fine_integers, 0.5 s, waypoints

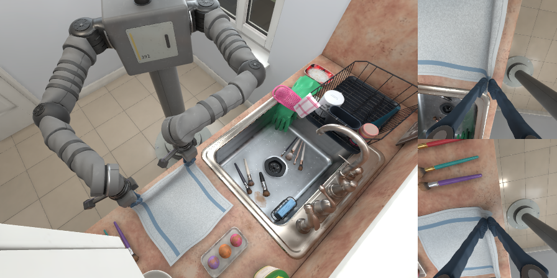R 661 -197 977, 0 0 -100, -91 -41 0, 0. L 565 20 977, 0 0 -100, -91 -41 0, 3. Camera 885 35 1745, -45 10 -89, 26 96 -2
66114,-19657,97694,-26312,17096,-32,41,56480,1951,97665,-26309,17108,57,266

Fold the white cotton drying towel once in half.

73588,-16427,102858,-24329,15552,-2233,2,64066,5429,102707,-25854,16527,-677,0
